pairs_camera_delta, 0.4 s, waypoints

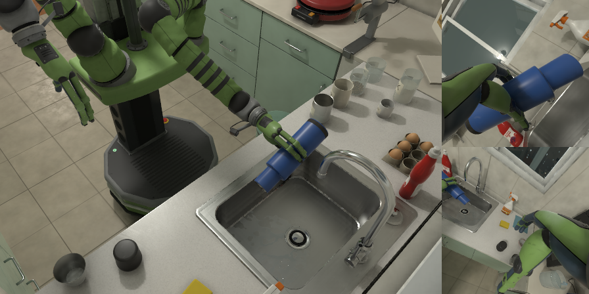R -342 -102 867, -1 65 76, 67 57 -48, 118, tips 15 -28 141, 23 110 144, 6 110 144. L 224 28 1139, 70 71 13, -17 -2 99, 76, tips 15 4 146, 24 -87 144, 6 -88 144. Camera 1046, 1 -65 -76

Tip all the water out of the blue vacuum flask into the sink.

R: position x=+0 y=+0 z=+0 rotation rx=-0.1 ry=+0.0 rz=+0.0 | L: position x=-5 y=+4 z=-2 rotation rx=-14.4 ry=-12.2 rz=+10.3 grip=-15 thumb thumb_x=+1 thumb_y=-27 thumb_z=+3 index index_x=-3 index_y=+27 index_z=-5 middle middle_x=+0 middle_y=+14 middle_z=-4
